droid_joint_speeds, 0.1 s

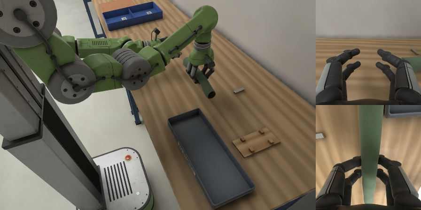R joints -19 9 47 48 133 131 -28, 546 -37 945, 0 1 -100, -100 1 0, 0, tips 19 -8 142, 18 7 142, -18 8 143, -18 -7 142. L joints -1 -57 70 63 164 2 -75, 547 189 970, 97 -2 -26, -2 -100 0, 40, tips 18 28 147, 18 -28 147, -18 -28 147, -18 28 146. Torso joints 803. Base. Camera 203 -609 1498, 18 66 -73, 94 -34 -8

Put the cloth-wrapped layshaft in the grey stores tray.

[0.19, -0.40, 0.31, 0.18, -0.13, 0.16, -0.38, 1.00, 0.000, 0.000, 0.000, 0.000, 0.000, 0.000, 0.000, 0.000, 0.000, 0.000, 0.000, 0.000, 0.00, 0.00, -0.01, 0.01, 0.00, 0.00, 0.00, 0.68, 0.000, 0.000, 0.000, 0.000, 0.000, 0.000, 0.000, 0.000, 0.000, 0.000, 0.000, 0.000, 0.000, 0.000, 0.000, 0.00]
